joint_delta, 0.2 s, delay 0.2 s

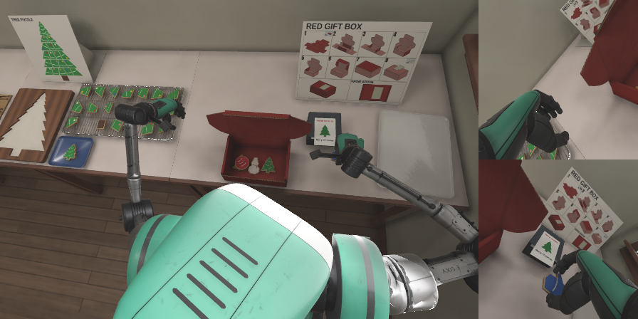R joints 69 76 -68 136 46 -76 67, 440 -234 921, 1 -4 -100, 100 -9 1, 43, tips 15 17 124, 23 71 125, 7 79 126, -10 42 56, -22 42 51. L joints 30 38 10 112 52 -98 -8, 502 338 977, 0 0 -100, -94 35 -1, 36, tips 15 -22 124, 21 -72 126, 4 -72 125, -12 -73 121, -27 -75 109. Torso joints 237. Base. Camera 65 -44 1764, 36 16 -92, 13 -98 -12

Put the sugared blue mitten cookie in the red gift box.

R503376493519458391558485t500511499i500500500m500490498r500500501l500500500 L500500500500500500500501t500500500i500500500m500500500r500501500l500500500 B500500500
